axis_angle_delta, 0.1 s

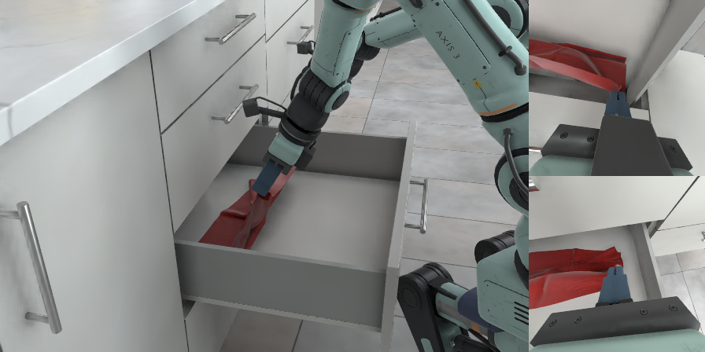R 597 108 565, 49 33 -81, 68 -72 12, 2. L 359 343 565, 35 35 -87, -71 71 0, 2. Camera -431 761 1075, 77 -41 -48, -49 -87 -3

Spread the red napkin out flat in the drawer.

right position: -4.6 -4.5 -5.1; rotation: -0.57 0.82 -0.04 12.8; gripper: 0.0
left position: -4.5 -4.4 -5.1; rotation: -0.71 0.70 0.00 10.3; gripper: 0.0
